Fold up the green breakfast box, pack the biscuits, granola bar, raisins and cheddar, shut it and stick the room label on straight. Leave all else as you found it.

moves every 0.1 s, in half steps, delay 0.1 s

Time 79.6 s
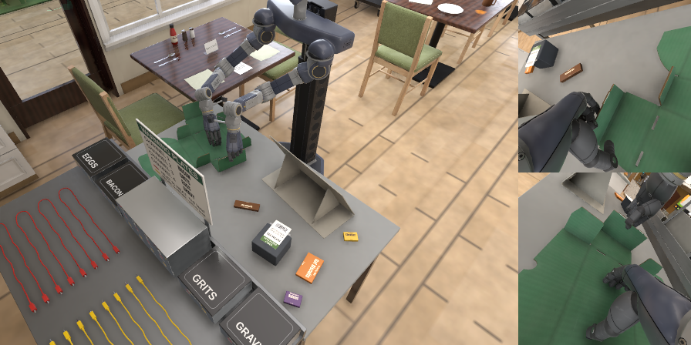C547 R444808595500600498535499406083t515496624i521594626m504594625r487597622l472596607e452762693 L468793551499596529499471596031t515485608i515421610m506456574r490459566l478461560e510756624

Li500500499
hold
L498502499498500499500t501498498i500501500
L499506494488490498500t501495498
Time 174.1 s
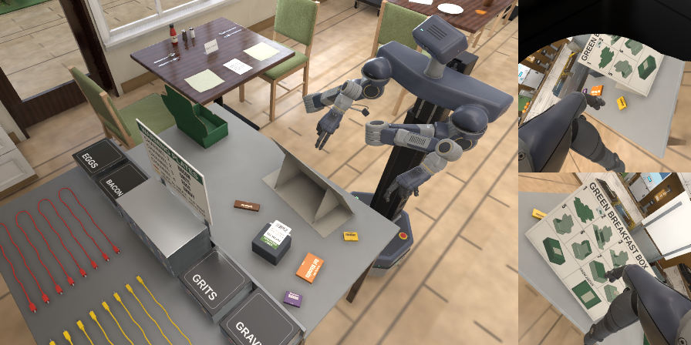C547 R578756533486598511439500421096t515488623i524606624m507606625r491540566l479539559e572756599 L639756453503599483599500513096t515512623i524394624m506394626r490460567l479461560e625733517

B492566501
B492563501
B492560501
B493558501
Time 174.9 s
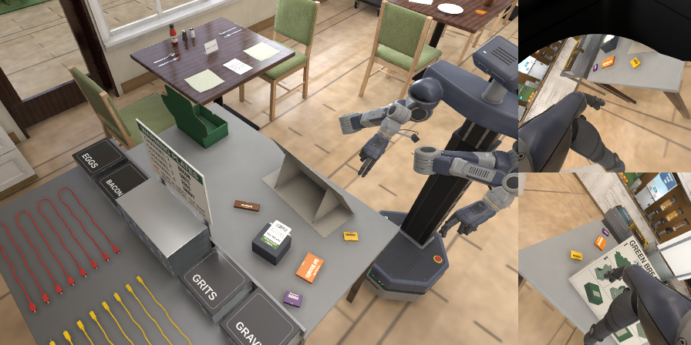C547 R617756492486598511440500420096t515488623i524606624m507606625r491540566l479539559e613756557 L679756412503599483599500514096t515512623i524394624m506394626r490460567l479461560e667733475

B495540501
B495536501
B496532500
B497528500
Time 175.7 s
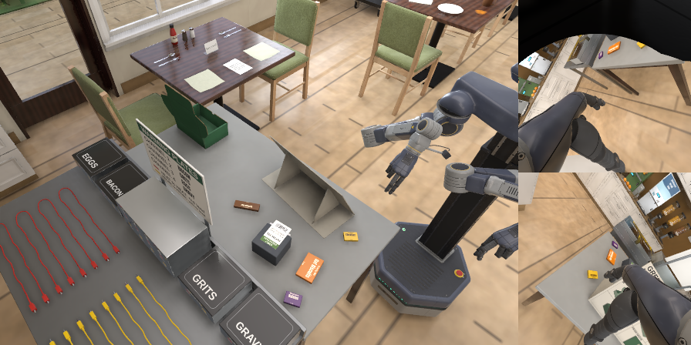C547 R636756472486598511440500420096t515488623i524606624m507606625r491540566l479539559e631756539 L699756393503599483599500514096t515512623i524394624m506394626r490460567l479461560e684733457

B500505500
B502503498
B506507490
B512515480
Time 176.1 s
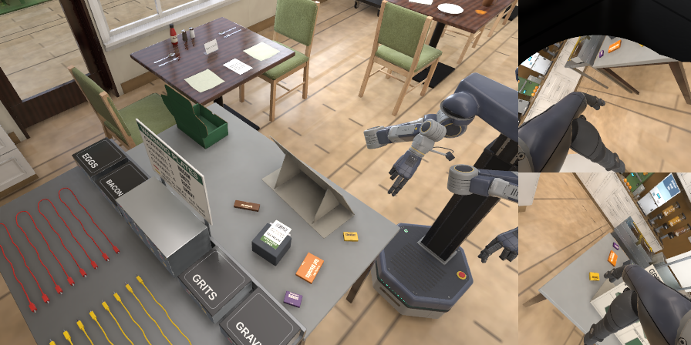C547 R637756471486598511440500420096t515488623i524606624m507606625r491540566l479539559e632756538 L700756392503599483599500514096t515512623i524394624m506394626r490460567l479461560e685733456

B518523469
B523530460
B528536452
B533541445
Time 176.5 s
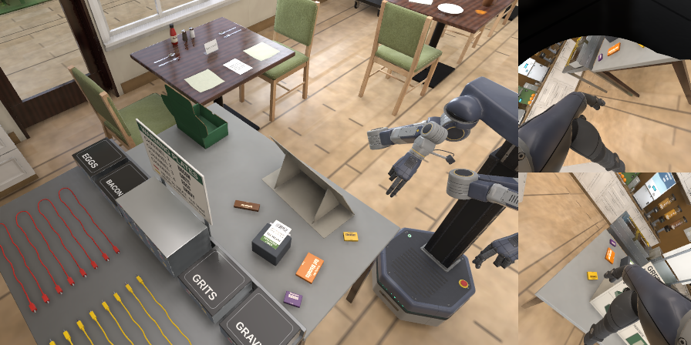C547 R636756468487598512432500427096t515488623i524606624m507606625r491540566l479539559e638756533 L690756382501599483600500503096t515512623i524394624m506394626r490460567l479461560e681733445

B538545438
B541548433
B543551430
B544552428
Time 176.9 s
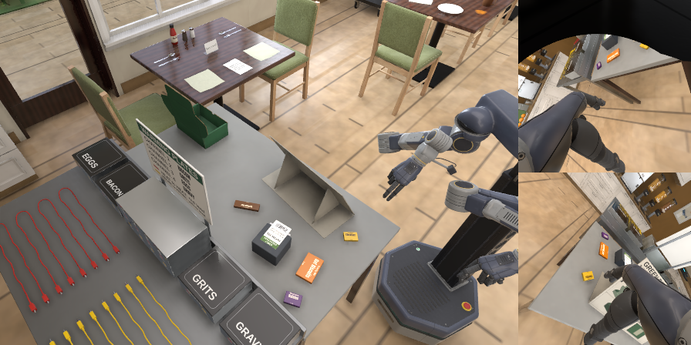C547 R633756462489598514421500439096t515488623i524606624m507606625r491540566l479539559e645756528 L672756369498599483599500487096t515512623i524394624m506394626r490460567l479461560e675733435

B544552427
B544551428
B542550431
B539547435
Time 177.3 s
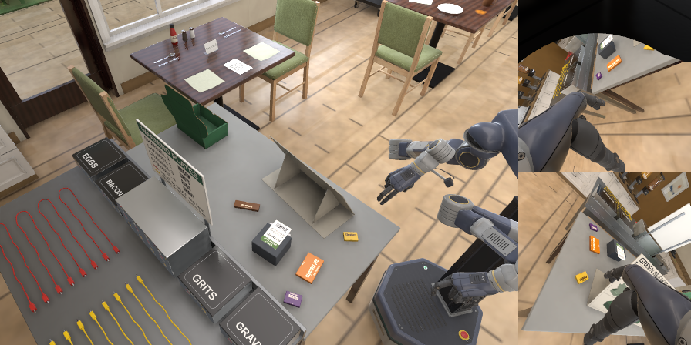C547 R628756456493598516409500458096t515488623i524606624m507606625r491540566l479539559e654756517 L646756356494599484594500465096t515512623i524394624m506394626r490460567l479461560e663733420

B536543441
B532538447
B527533455
B521527464
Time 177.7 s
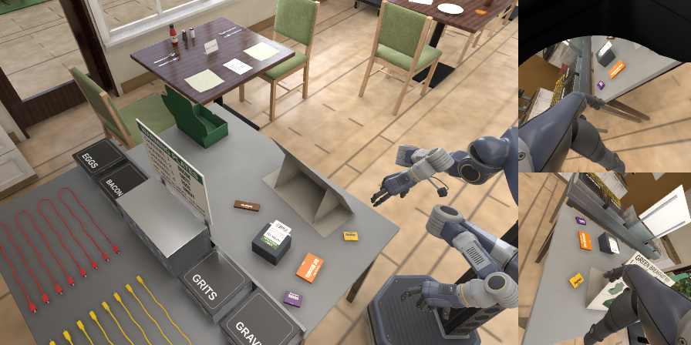C547 R623756451496598518403500475096t515488623i524606624m507606625r491540566l479539559e660756507 L621756350492599485586500449096t515512623i524394624m506394626r490460567l479461560e650733410

B515520473
B509512483
B504505493
hold
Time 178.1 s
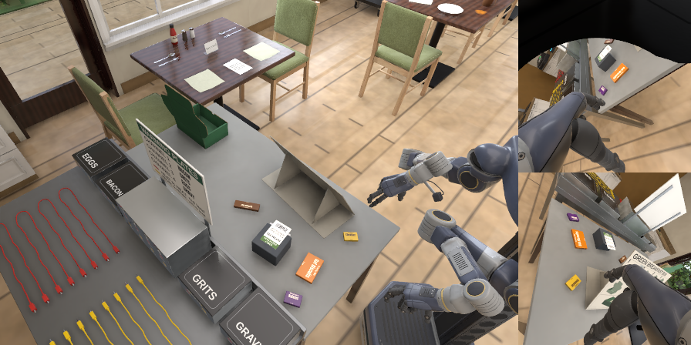C547 R620756449497598518401500484096t515488623i524606624m507606625r491540566l479539559e662756502 L610756349490599486581500441096t515512623i524394624m506394626r490460567l479461560e644733406

hold
hold
hold
hold
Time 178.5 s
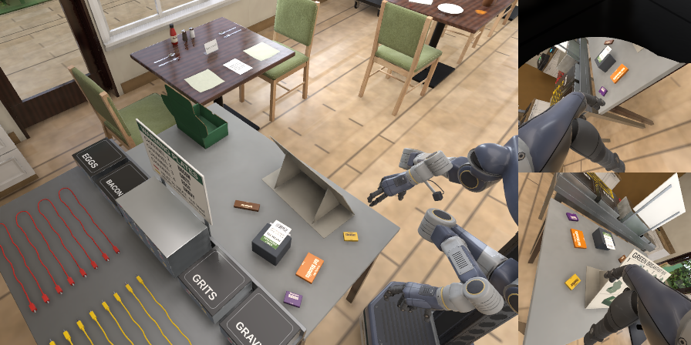C547 R620756450497598518401500484096t515488623i524606624m507606625r491540566l479539559e662756502 L610756350490598486581500441096t515512623i524394624m506394626r490460567l479461560e644733406

hold
hold
hold
L500498497
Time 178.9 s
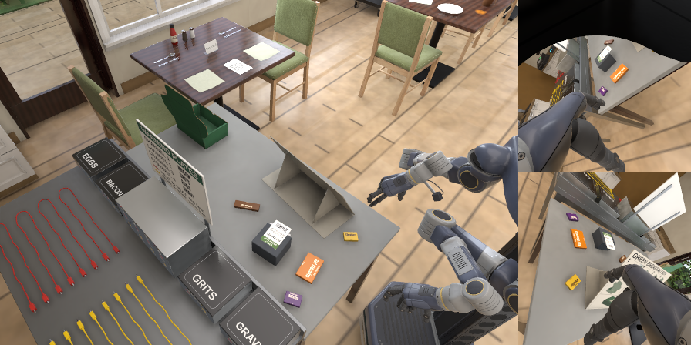C547 R620756450497598518401500484096t515488623i524606624m507606625r491540566l479539559e662756502 L610756349490599486581500441096t515512623i524394624m506394626r490460567l479461560e644733406

L494494495499498502500
L482488493499496504500e494506495
L468480492498496506500e486510492
L455470492495494509500e484512485
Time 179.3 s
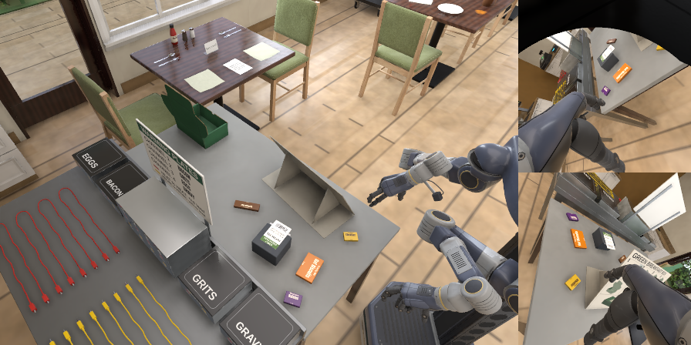C547 R620756450497598518401500484096t515488623i524606624m507606625r491540566l479539559e662756502 L606753349488598485582501443096t515512623i524394624m506394626r490460567l479461560e642734405

L443460491496492512500e478516483
L434450493496490515500e473518479
L427442496495488516500e472522475
L422436502493488518500e471524469
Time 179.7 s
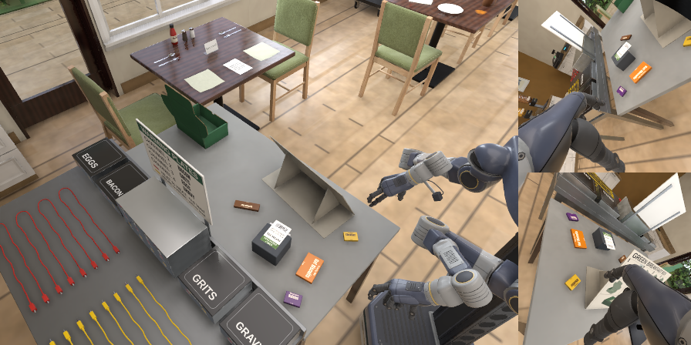C547 R620756450497598518401500484096t515488623i524606624m507606625r491540566l479539559e662756502 L593745347481596480585506448096t515512623i524394624m506394626r490460567l479461560e638737402

L417434511492490517500e467526464
L415434520493490515500e464528459
L417438531493490515500e465530454
L418446542494490513500e466532450
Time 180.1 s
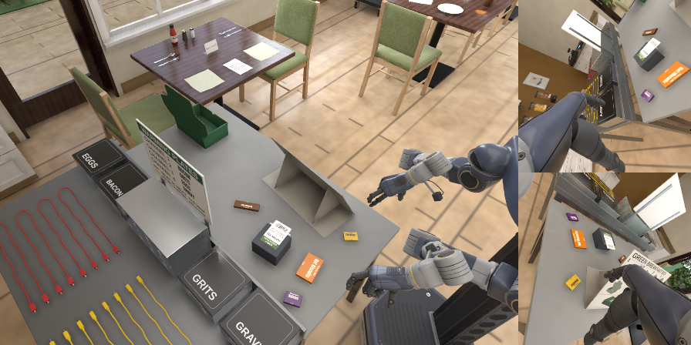C547 R620756450497598518401500484096t515488623i524606624m507606625r491540566l479539559e662756502 L574730350473592473588513455096t515513623i524394624m506394626r490460567l479461560e631742394

L419462553494490511500e468534447
L423482561495490506500e471532444
L428506565495490503500e475532439
L432532563496488499500e477532436
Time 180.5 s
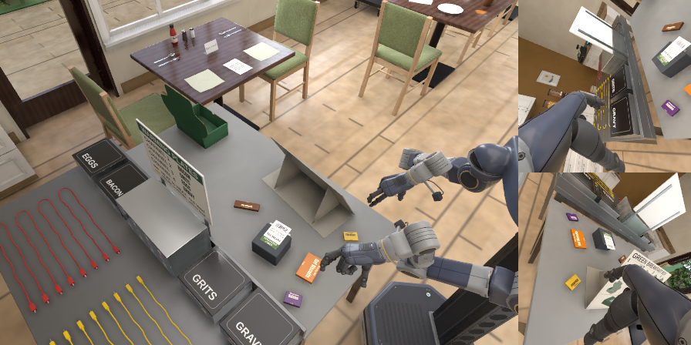C547 R620756450497598518401500484096t515488623i524606624m507606625r491540566l479539559e662756502 L556723363471589466591515461096t515513623i524394624m506394626r490460567l479461560e624748383

L437560557497488495500e480532435
L443584546496486492500e484530436
L448602533497484490500e488528434
L454616519502486488500e491526431
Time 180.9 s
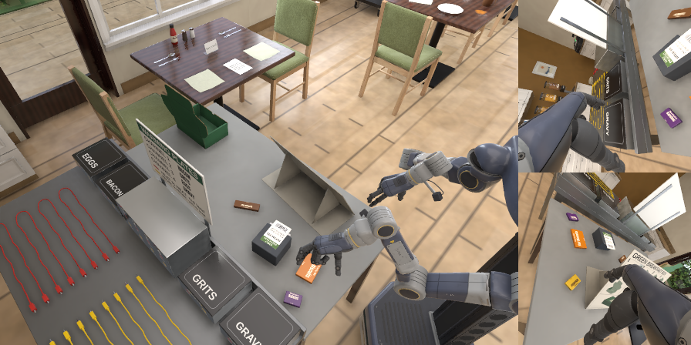C547 R620756450497598518401500484096t515488623i524606624m507606625r491540566l479539559e662756502 L541741375481589459596507473096t515513623i524394624m506394626r490460567l479461560e619756365

L463626504504490488500e495528429
L473628492510496487500e500530426
L483618486516504487500e506530428
L492594488520510491500e511526435
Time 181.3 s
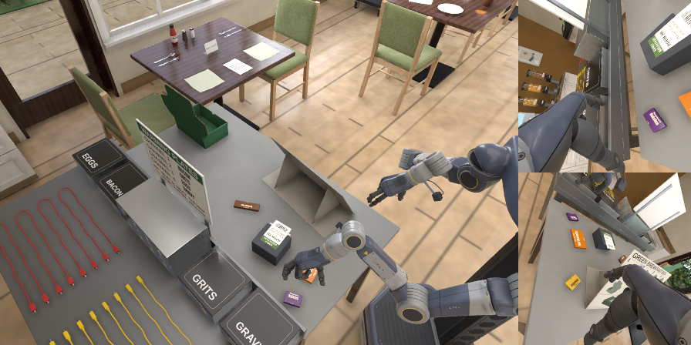C547 R620756450497598518401500484096t515488623i524606624m507606625r491540566l479539559e662756502 L535765375491592462597500477096t515513623i524394624m506394626r490460567l479461560e618760354

L501568493521514493500e514522444
L505546497521514496500e512516456
L506534499518512497500e512512466
L504524501515508497500e507508475
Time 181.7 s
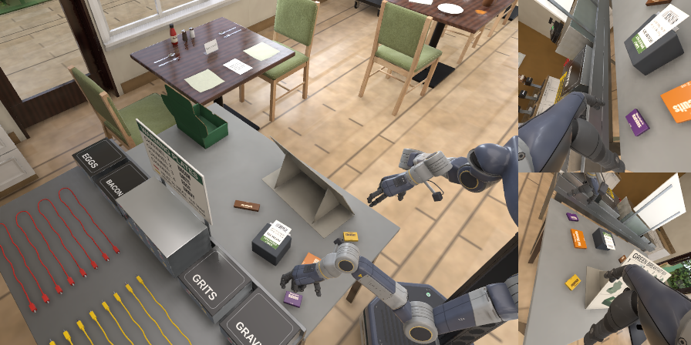C547 R620756450497598518401500484096t515488623i524606624m507606625r491540566l479539559e662756502 L535780374493597476595499468096t515513623i524394624m506394626r490460567l479461560e621765342

L504516501512506497500e507508482
L504508498508504499500e504504488
hold
hold
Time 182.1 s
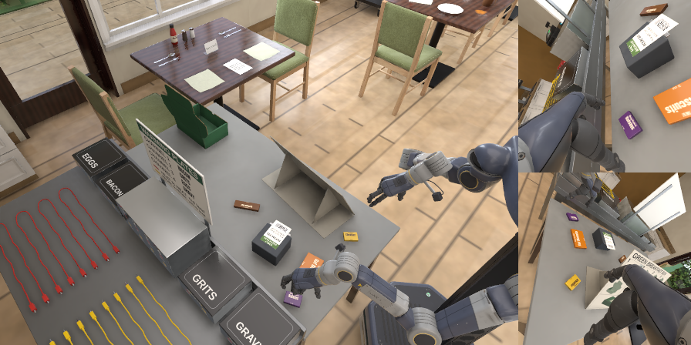C547 R620756450497598518401500484096t515488623i524606624m507606625r491540566l479539559e662756502 L536783375494598484593500464096t515513623i524394624m506394626r490460567l479461560e623767337

hold
hold
hold
L503498500
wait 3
L483530509500498500500t500491502i500505501m500505500
L465560518
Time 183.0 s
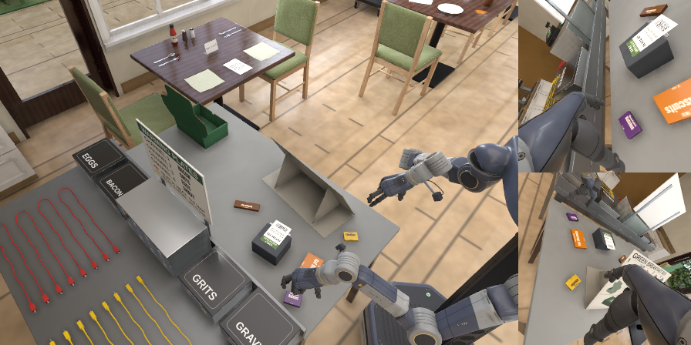C547 R620756450497598518401500484096t515488623i524606624m507606625r491540566l479539559e662756502 L535784375494598484594500465096t515512623i524394624m506394626r490460567l479461560e622766338

L473574514502498501500i500506501
L491576505t500497500i500505500m500504500
L501570498m500504500
L504556498t500501500i500499500m501500500l500500499
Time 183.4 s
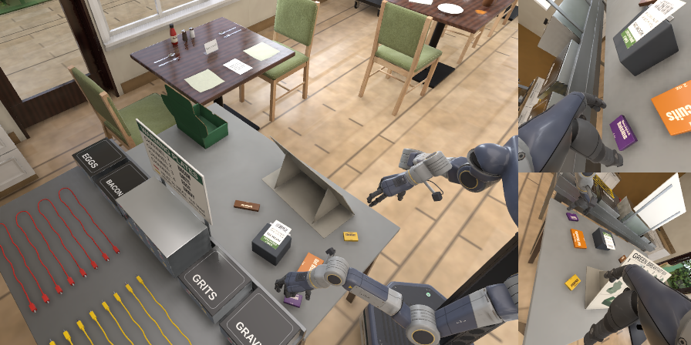C547 R620756450497598518401500484096t515488623i524606624m507606625r491540566l479539559e662756502 L531800378495599484594500466086t515503625i524403626m506400625r490460567l479461560e624769340

L504540498t500494501i500502501m500503500r500500498
L501528498t500498500i500504500r500500499
L501516498t500491500i500510500m500511500
Lt500492499i500509499m500512500r500500501
